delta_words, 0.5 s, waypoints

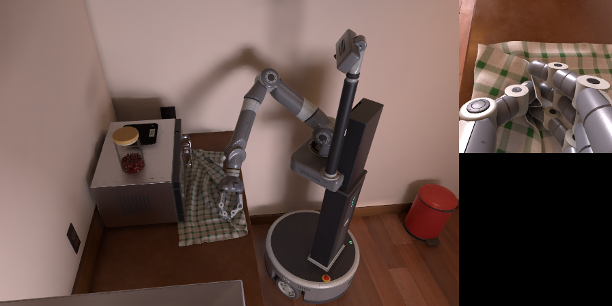R -23 1210 1024, -12 71 -70, -98 -18 -2, 0, tips 0 -8 175, 30 0 176, 0 13 180, -30 3 178. Camera 2166, -1 64 77, 100 1 0

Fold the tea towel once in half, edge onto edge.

R right 38 down 2 away 6 tipaway 0t500509496i500500500m500488495r500496498
